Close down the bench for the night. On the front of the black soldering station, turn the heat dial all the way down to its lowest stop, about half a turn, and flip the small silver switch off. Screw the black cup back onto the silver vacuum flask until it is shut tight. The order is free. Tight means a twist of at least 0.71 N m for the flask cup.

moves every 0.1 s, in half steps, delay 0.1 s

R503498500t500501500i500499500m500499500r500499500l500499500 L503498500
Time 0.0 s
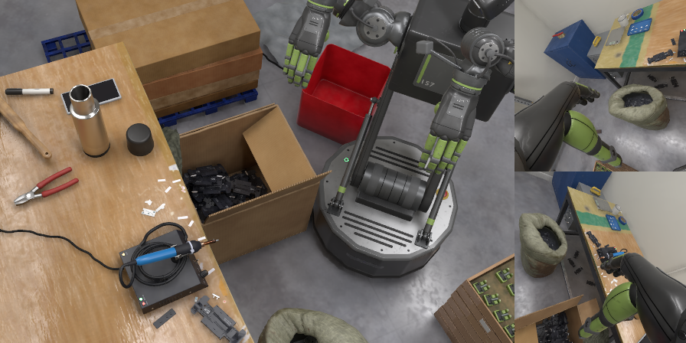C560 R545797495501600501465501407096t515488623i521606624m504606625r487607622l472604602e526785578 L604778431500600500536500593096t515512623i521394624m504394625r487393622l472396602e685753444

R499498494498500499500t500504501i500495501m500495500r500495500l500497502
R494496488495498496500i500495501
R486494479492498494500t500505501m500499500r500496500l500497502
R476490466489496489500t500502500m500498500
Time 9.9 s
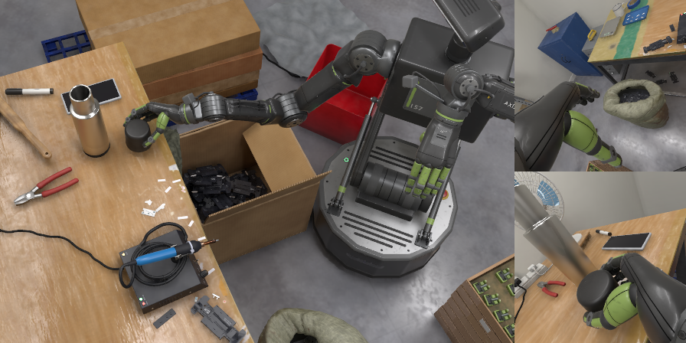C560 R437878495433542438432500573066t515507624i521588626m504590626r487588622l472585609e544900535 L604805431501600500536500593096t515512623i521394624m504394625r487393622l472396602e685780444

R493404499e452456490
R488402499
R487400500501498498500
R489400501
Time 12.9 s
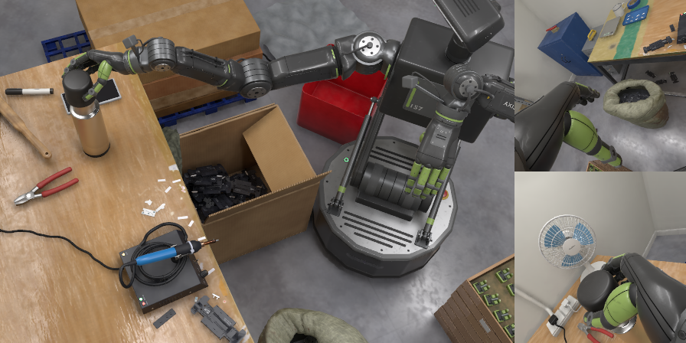C560 R407823491434543438431500573066t515507625i520588626m504589625r487588622l472585609e514847523 L603805431501600500536500593096t515512623i521394624m504394625r487393622l472396602e685780444

R504532501
R503528500
R503518500
R504508501
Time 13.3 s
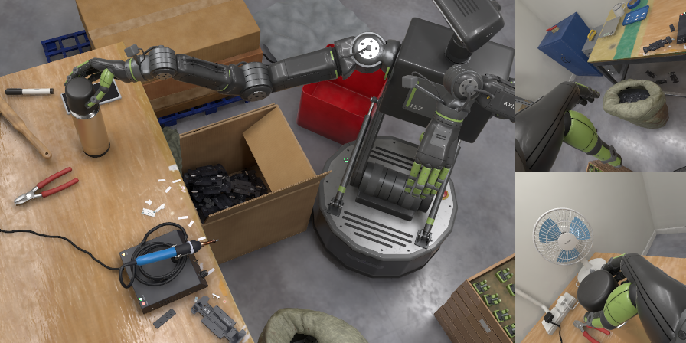C560 R407831491434543438431500573066t514507625i520588626m504590625r487589622l472585609e515853525 L603805431501600500536500593096t515512623i521394624m504394625r487393622l472396602e685780444

R504502501
hold
R502496501t502518499
hold
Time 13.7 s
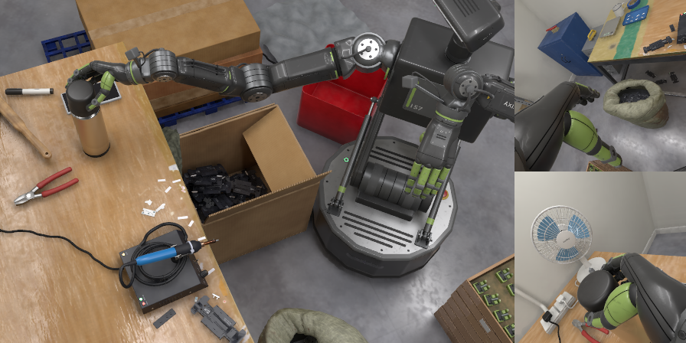C560 R407833491434543438431500573066t514507625i521588626m504590625r487589622l472585609e516854525 L603805431501600500536500593096t515512623i521394624m504394625r487393622l472396602e685780444

Rt502514499i500493500m500495500r501498500
Rt500505500i500498500m500498500r500499500
Rt500499500i500501500m500501500r500501500l500501500
Rt500497500i500503500m500503500r500503500l500504500
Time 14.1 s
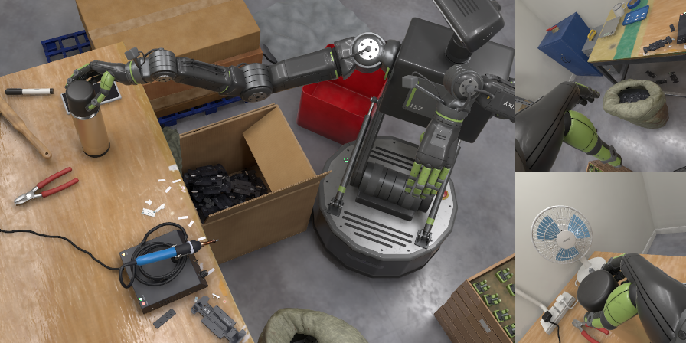C560 R406833491434543438431500573067t514507624i521588625m504590625r488589622l472585609e515854525 L603805431501600500536500593096t515512623i521394624m504394625r487393622l472396602e685780444

R503496500t500495500i500505500m500505500r500505500l501503500
Rt501485500i500513500m500514500r500511500l500514495
Rt501488500m500510500
Ri500506500m500505500
